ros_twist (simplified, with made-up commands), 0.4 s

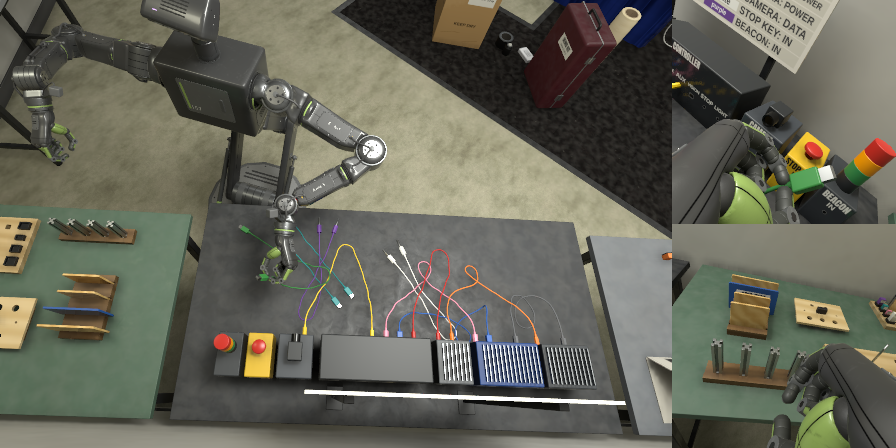R 360 -347 231, 4 38 -93, 100 -7 1, 4, tips 17 33 106, 18 61 108, 6 44 74, -10 40 66, -21 39 59. L 540 343 174, 81 -42 -42, -46 -89 0, 0, tips 17 -37 106, 20 -52 108, 6 -45 63, -10 -42 57, -22 -42 51. Base. Camera 779 558 1258, -40 -6 -92, -28 96 6

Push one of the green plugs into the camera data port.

right_twist: {linear: {x: 0.000, y: 0.000, z: 0.000}, angular: {x: 0.00, y: 0.00, z: 0.00}}
right_gripper: {position: 0.004}
right_thumb: {thumb_x: 0.000, thumb_y: 0.000, thumb_z: 0.000}
right_index: {index_x: 0.000, index_y: 0.000, index_z: 0.000}
right_middle: {middle_x: 0.000, middle_y: 0.000, middle_z: 0.000}
right_ring: {ring_x: 0.000, ring_y: 0.000, ring_z: 0.000}
right_little: {little_x: 0.000, little_y: 0.000, little_z: 0.000}
left_twist: {linear: {x: -0.032, y: 0.078, z: 0.077}, angular: {x: -0.14, y: -0.30, z: 0.30}}
left_gripper: {position: 0.000}
left_thumb: {thumb_x: -0.001, thumb_y: 0.003, thumb_z: 0.001}
left_index: {index_x: 0.000, index_y: -0.002, index_z: 0.003}
left_middle: {middle_x: 0.000, middle_y: 0.000, middle_z: 0.000}
left_ring: {ring_x: 0.000, ring_y: 0.000, ring_z: 0.000}
left_little: {little_x: 0.000, little_y: 0.000, little_z: 0.000}
cmd_vel: {linear: {x: 0.000, y: 0.000}, angular: {z: 0.000}}
